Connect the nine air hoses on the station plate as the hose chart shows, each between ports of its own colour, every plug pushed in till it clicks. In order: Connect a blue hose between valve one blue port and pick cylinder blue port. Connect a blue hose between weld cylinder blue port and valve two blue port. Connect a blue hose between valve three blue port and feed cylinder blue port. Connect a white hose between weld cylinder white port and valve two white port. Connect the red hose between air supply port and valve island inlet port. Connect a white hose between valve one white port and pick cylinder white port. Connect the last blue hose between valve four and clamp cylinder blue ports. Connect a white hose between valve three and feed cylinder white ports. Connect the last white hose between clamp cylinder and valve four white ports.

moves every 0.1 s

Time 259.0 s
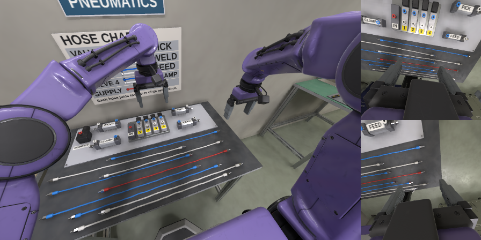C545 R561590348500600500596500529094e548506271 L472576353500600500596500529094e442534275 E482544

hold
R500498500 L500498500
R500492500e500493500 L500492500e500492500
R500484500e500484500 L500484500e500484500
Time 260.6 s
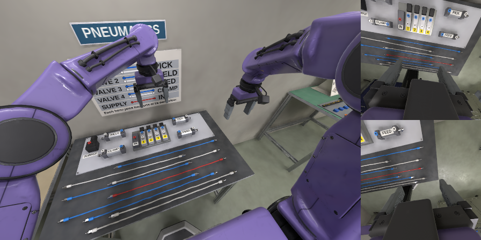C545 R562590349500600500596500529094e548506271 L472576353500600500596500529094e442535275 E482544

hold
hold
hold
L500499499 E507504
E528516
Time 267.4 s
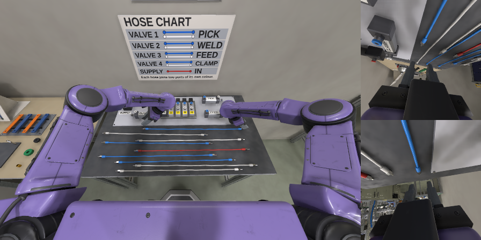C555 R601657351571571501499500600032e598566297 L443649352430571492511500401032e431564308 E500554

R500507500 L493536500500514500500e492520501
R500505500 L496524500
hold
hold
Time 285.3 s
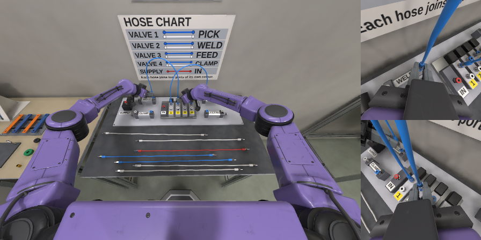C555 R495644395445570545564501577013e575580306 L449646411546570555577500436013e408582302 E500554

R499501499
hold
hold
L500500500
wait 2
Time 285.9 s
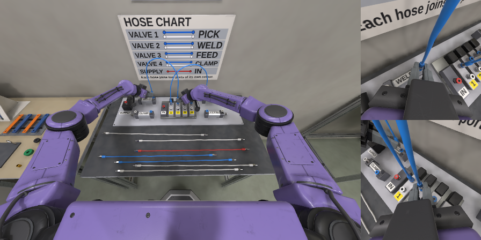C555 R495645395444570545564501577013e575581306 L449646411546570555577499437013e408582302 E500554

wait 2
R500502500 L500501499
R500504500 L500503499501500500500
R500506500 L500506499
R500507500 L500507499
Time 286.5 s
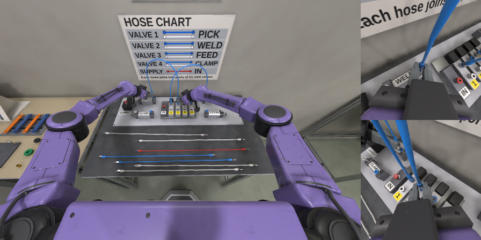C555 R495646395444570545564501577013e575581306 L449647411546569556577500436013e408583302 E500554

R500507500 L500507499
R500507500 L500507499
R500507500 L500507499
R500507500 L500507500
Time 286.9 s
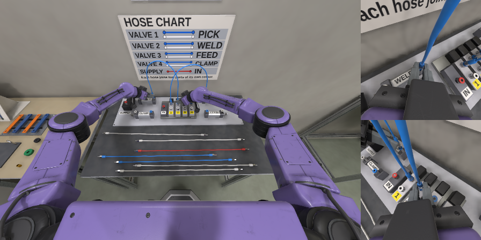C555 R495648395444569545564501577013e574583306 L449649411546569556577500437013e408584302 E500554

R500509500 L500508500
R500509500 L500509500
R500511500 L500510500
R500510500 L500510500
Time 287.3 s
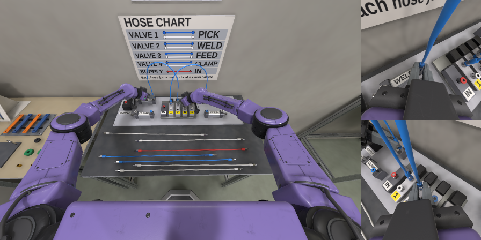C555 R495650396444569546564500577013e574584307 L449650411546568557577500437013e409586303 E500554

R500512500 L500512500
R500514501 L500514500
R500514501
hold
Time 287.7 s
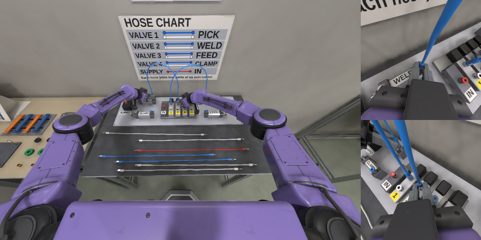C555 R495651396444568546564500577013e573585307 L449652412546568557578500437013e410587303 E500554

L500510500
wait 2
R500505501 L500505500
R500502500498499498514 L500501500498501501515
R500501500498499498513 L500500500498501501513
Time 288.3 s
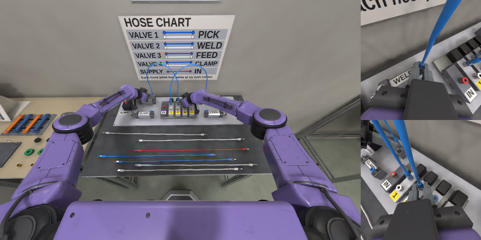C555 R495651395444569546564500577027e573585307 L449652411546568557577500437015e409587303 E500554

hold
hold
R501497498 L500497497499500501500
R505495496499498499500 L497495494498502502500
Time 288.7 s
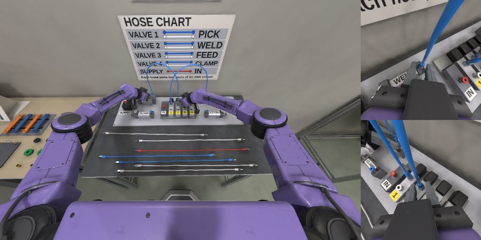C555 R495651395444570545563501577026e573584306 L449652411546569556577500436026e409586302 E500554

R510493493498496497500 L492494490496504503500
R514491490495493492500 L488492486493506506500
R516490486492491488500e505488501 L486490482489508510500
R519490484489490484500e499487502 L483490479486509513500
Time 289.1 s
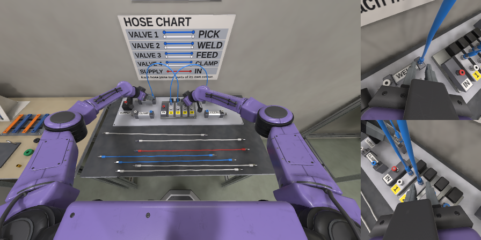C555 R499648392447575538558500581026e576581306 L446649407545575548573500432026e407582301 E500554

R521491483488490482500 L482491477485509515500
R522493481488490481500 L481493475485509516500
R524494479488490480500 L479493473485509517500
R525494476489490480500 L476494470485509518500
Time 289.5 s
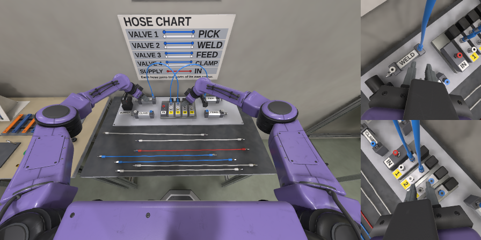C555 R506646386460589523549500587026e575576306 L440647399535588531566501425026e407575302 E500554

R526493473490490479500 L474493466485510518500
R528494470490490479500 L472494462485510518500e491483495
R530495468491490479500 L470495458486510518500e486482493
R531496465491490479500 L468496455486510519500e483483490
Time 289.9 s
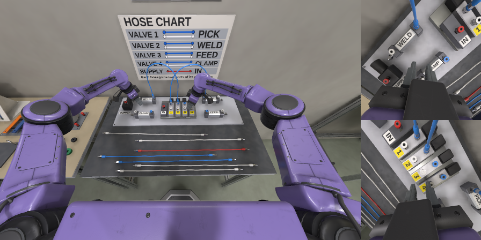C555 R513644378477597511540500592026e575569307 L433645389521597516558501419026e404569301 E500554

R532497463492490478506 L467496453487510519506
R533497459492490478500e510482496 L466497449488510520500
R533498456493490478500e511481495 L464497446488511520500
R533499453493490478500e511483495 L463498442489511520500
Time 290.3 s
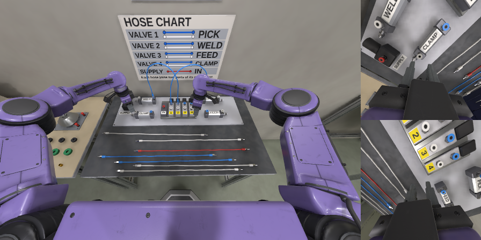C555 R525643364502600500528499596026e579563305 L421644372498600500548501412032e397563296 E500554

R532501451494490478500 L463499440489511520500
R530502449495491478500 L463500438490511520500
R529503448495491479500 L464502437491511519500
R526504447496492479500e502482495 L465504435492511519500e474490472
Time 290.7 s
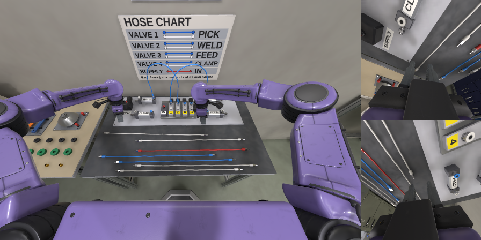C555 R535644348526597496518499598032e582556303 L409644353476597492536501407032e388557288 E500554

R524505446496492480500 L467505435493511519500e475494471
R521507445497492480500 L468507436493511519500e477498472
R518509445498492481500 L470509437494511519500e479500473
R515512445498492481500 L471511438495511518500e481503474
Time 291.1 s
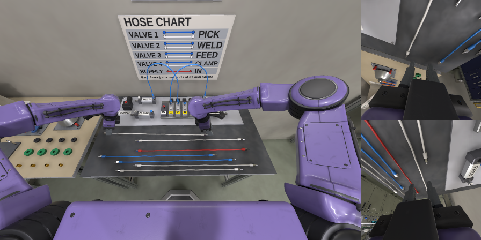C555 R542646331546589497509499600032e581552302 L398646332455589489525501403032e380555279 E500554

R513516446498493481500 L473514439495512518500e483505476
R510522449499493481500 L475520442496513518500e487509482
R508527453499493482500 L479526447497513518500e492511492
R505529464500494485500 L485528460498512515500e498512502
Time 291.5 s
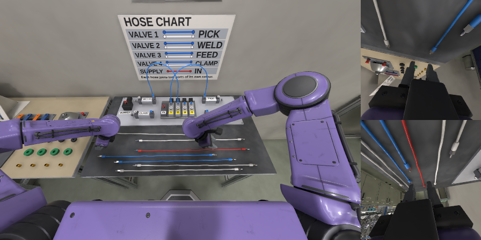C555 R546652314564577500500500600032e571551305 L389652314437577494511501401032e375558272 E500554

R503527476500496489500 L490527473499510511500
R501520487 L495519485
L498511493
L500504497500501501500
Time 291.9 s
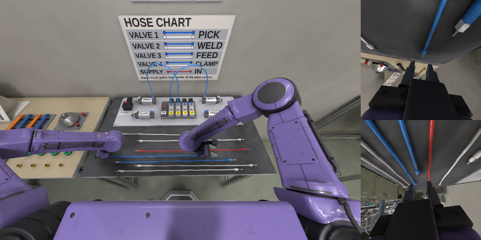C555 R546659308571571502497500600032e562557307 L387659307430571499502500400032e376561274 E500554

hold
hold
hold
R501506500500502500491 L500506500499500500500
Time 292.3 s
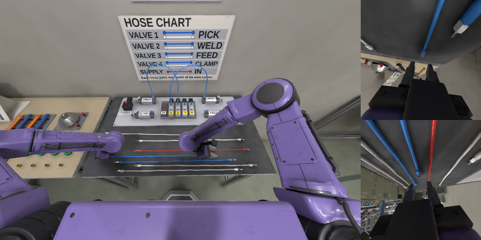C555 R546660308571571502497500600032e562557307 L387659307429571499502500400032e376561274 E500554

R501513499500503500500 L500512500
R501519499500503500500 L500518500
R501521500500502500500 L500520500
R501519500 L500519499500499500500
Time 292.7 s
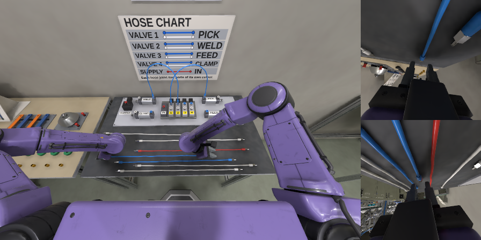C555 R546665308571571500500500600023e561561307 L386664307429571498502500400032e378563278 E500554

R501514500 L500515499
R500509499 L500509499
R500505500 L500505500
R500503500
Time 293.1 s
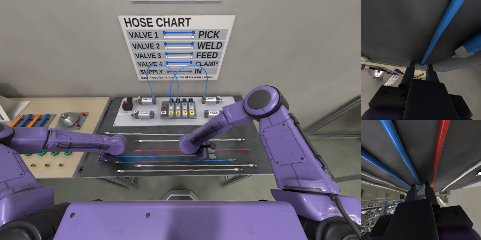C555 R547668308571571500500500600023e560564308 L386668306429570498503500400032e379564280 E500554

hold
hold
R500502500500500500477 L500502499500500500468
hold
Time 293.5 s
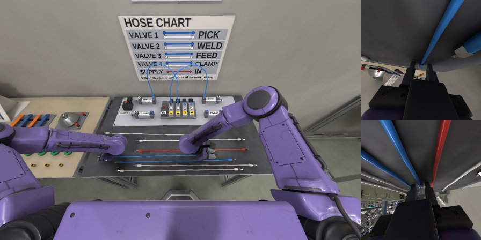C555 R546669308571570500500500600014e559564308 L386668307429570498503500400015e380564281 E500554

hold
L500502500
hold
L500502500499500499500
Le497504496
hold
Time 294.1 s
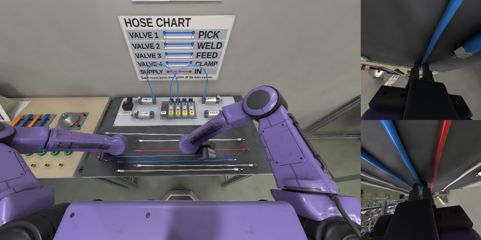C555 R546668308571570500500500600013e559564308 L386668307429570498503500400013e380565281 E500554

hold
hold
hold
R500495501500502502500 L501495500500498496500
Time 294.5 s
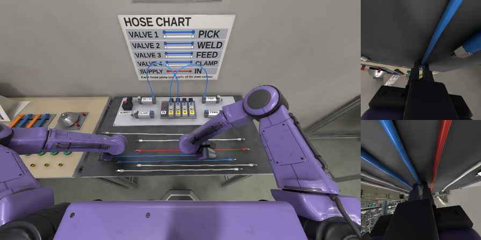C555 R546668308571570500500500600013e559563308 L386667307429570498503499400013e379565280 E500554

R501487502500503504500e516488498 L502487501500496492500
R502474503500504506500e525478496 L505475502501493487500
R503464503500505508500e533471493 L509465503502491483500
R504460506500506510500 L516461506503489480500
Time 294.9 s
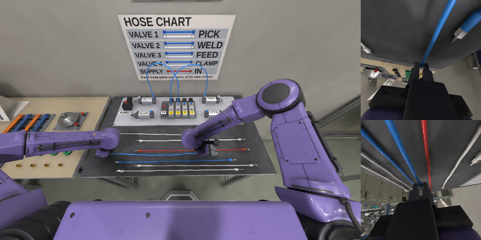C555 R547660309566575497505500600013e566558307 L388660307441580494510500401013e373562270 E500554

R505460509501507512500 L523461510503488479500
R507463515501507513500 L531463515504488479500
R509465519501507514500e548479480 L539465520504488479500
R510469524501508515500e549486478 L547469523505488479500
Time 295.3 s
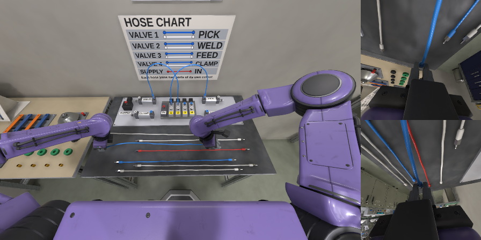C555 R549648314553584493513500599013e580548301 L399648312462592491524500403013e369561260 E500554

R511471526502508515500e547492478 L553472526505487480500
R511475529503507515500 L559475529506487480500
R511478530503507515500 L562478533507487481500e515483526
R511483532503506514500 L564482534507488482500e518486529
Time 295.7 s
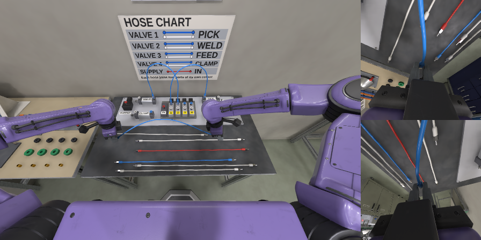C555 R552640323537592492521500598013e594546295 L417640321484598493537500407013e373555266 E500554

R510486533503506514500 L565485535507489483500e520488531
R510489533504506513500 L566488537508489484500e523488532
R509490533504506514500 L566490538508489484500e525491533
R508493533504506514500 L566492539509489485500e525496532
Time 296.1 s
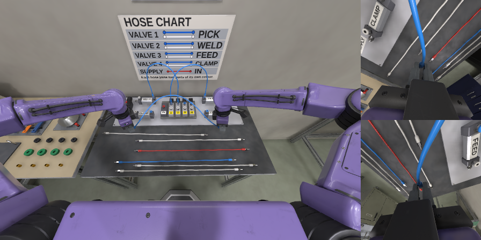C555 R555636333522597493527500596013e603549290 L438636333501600500548500413013e380551276 E500554

R507494534504506514500 L565494539509489485500e527498532
R506496534505506513500 L564496540509490486500e528500531
R505497534505506514500 L563497541510490486500
R503498534506507514500 L563498543511489486500
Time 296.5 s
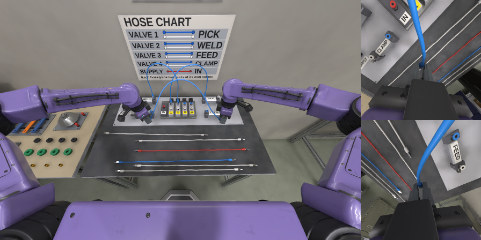C555 R557635344507600497534501594013e607552288 L458634346515598511558500419013e389550287 E500554

R502499535506507515500 L563499544511489486500
R499501535507507515500 L561501545512488486500e533507527
R498503535507507516500 L560502546513488486500e534510526
R495504535508507516500 L557504547514487486500
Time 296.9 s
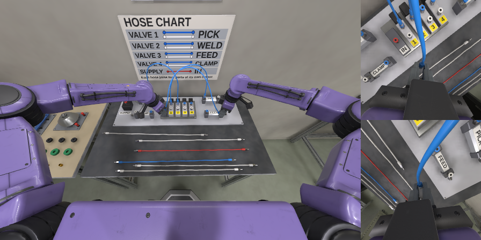C555 R557635356490599504541501591013e609556288 L478634360527593526569500427013e401552296 E500554

R493505535509508517500 L555505547515487485500
R491507533509508518500e505519499 L551507546516486486500
R489508531510508519500e505522499 L547508545517486486500e539511518
R487510528511508519500e506523498 L540509543517486488500e539513516
